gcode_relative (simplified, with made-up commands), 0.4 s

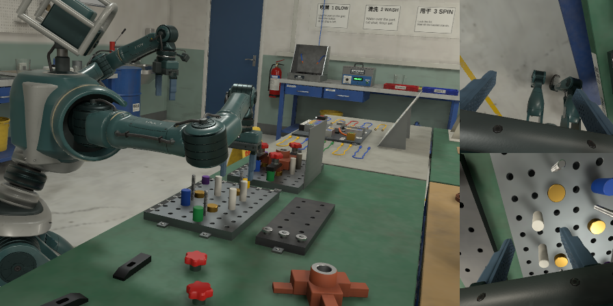R 410 -298 121, 0 1 -100, -64 77 0, 66. L 425 225 264, 0 0 -100, 0 -100 0, 110. Base. Camera -242 -1299 467, 51 82 -24, 85 -52 7

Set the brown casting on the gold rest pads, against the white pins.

T1 G91 G1 X-13.0 Y-82.6 Z0.2 A0.1 B-0.1 C2.2 S66.0
